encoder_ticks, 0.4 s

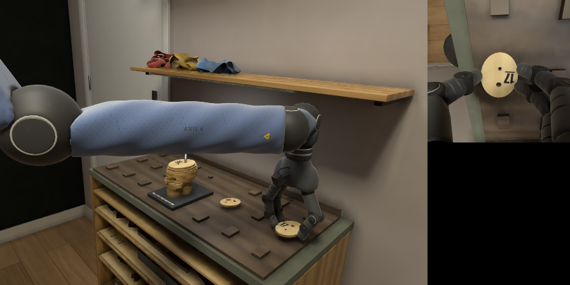R joints 35 25 33 51 -36 -92 -73, 815 -776 44, 1 0 -100, 35 93 0, 51, tips 0 -37 176, 15 36 178, -15 37 178. Torso joints 946. Base. Camera 140 -935 441, 83 48 -28, 51 -86 4
2442,2327,2423,2630,1638,1005,1212,51,0,-37,176,15,36,178,-15,37,178,946,0,0,2048

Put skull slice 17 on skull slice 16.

2448,2333,2412,2611,1645,1017,1211,37,0,-23,173,15,25,176,-15,25,176,946,-58,17,2049
